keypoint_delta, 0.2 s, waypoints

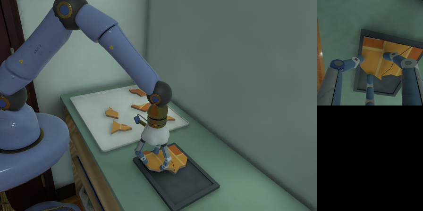R 25 563 606, -1 100 0, 96 0 27, 59, tips 0 -26 146, 37 21 147, -38 21 147. Base. Camera 616, 4 50 86, 100 -8 0

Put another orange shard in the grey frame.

R499505501516500501488499493t500516494i476487493m521489494 B500500500
